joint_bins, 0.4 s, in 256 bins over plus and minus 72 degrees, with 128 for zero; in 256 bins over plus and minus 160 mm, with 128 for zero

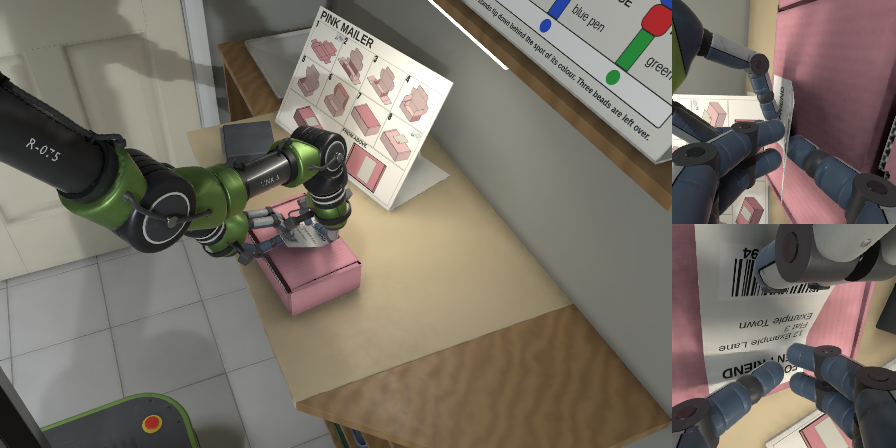R joints -26 25 51 -11 -71 -70, 567 65 87, 3 53 -85, -22 83 51, 2, tips 0 -9 144, 12 11 147, -12 11 147. L joints -38 -9 86 -19 -60 50, 490 50 102, 89 8 -44, -44 -4 -90, 1, tips 0 9 146, 12 -8 147, -12 -8 147. Torso joints 773. Base. Camera 227 -754 961, 30 64 -70, 91 -41 1

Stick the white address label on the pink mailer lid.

128 128 128 128 128 128 31 128 126 129 128 128 128 128 128 128 127 127 129 128 127 129 70 128 144 127 128 118 128 128 119 128 128 128 128 128
